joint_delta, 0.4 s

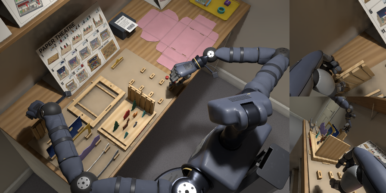R joints 107 96 -123 124 136 -33 -67, 400 -261 946, 20 37 -91, 44 79 42, 17, tips 14 24 124, 15 69 126, 6 43 74, -10 40 66, -21 39 60. L joints 89 35 -87 63 67 -57 35, 747 260 974, 4 0 -100, -100 -2 -4, 28, tips 15 -25 125, 21 -68 125, 4 -68 126, -12 -68 122, -27 -71 109. Torso joints 663. Base. Camera 83 539 2194, 27 -45 -85, -80 -60 7

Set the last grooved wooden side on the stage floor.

R500501500500500500500501t500500500i500500500m500500500r500500500l500500500 L479502499502485519510501t500500500i500500500m500500500r500500500l499500501 B500500500
